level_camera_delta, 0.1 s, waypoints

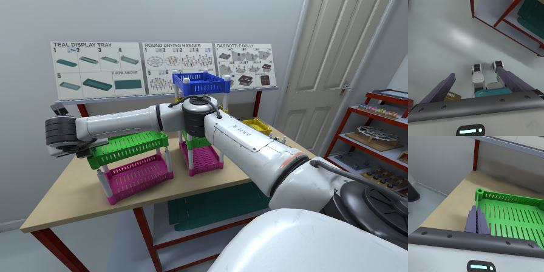R -417 317 457, -44 62 65, 83 0 56, 3. L -238 297 -47, 0 100 0, 63 0 77, 128. Base. Head -51 30. Camera 529, 0 50 87, 100 0 0

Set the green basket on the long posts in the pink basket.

R501507501500500499498 L500500500 B500500500 E502501
